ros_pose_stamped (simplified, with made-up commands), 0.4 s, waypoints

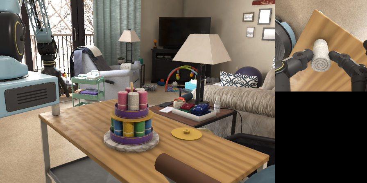R 512 471 98, 2 -4 -100, 94 33 0, 31, tips 0 -28 176, 30 95 176, 0 26 178, -30 95 176. Camera -226 -736 473, 75 61 -24, 64 -77 1
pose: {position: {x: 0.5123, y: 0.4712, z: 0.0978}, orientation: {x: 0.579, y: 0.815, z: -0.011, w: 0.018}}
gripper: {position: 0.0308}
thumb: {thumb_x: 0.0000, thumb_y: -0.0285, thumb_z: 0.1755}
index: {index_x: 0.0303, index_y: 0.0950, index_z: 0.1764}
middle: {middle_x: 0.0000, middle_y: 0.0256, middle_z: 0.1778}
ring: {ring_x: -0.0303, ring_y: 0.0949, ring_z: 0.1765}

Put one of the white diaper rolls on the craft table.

pose: {position: {x: 0.5124, y: 0.4719, z: 0.0954}, orientation: {x: 0.579, y: 0.815, z: -0.011, w: 0.018}}
gripper: {position: 0.0158}
thumb: {thumb_x: 0.0000, thumb_y: -0.0207, thumb_z: 0.1736}
index: {index_x: 0.0303, index_y: 0.0946, index_z: 0.1765}
middle: {middle_x: 0.0000, middle_y: 0.0108, middle_z: 0.1729}
ring: {ring_x: -0.0303, ring_y: 0.0950, ring_z: 0.1764}
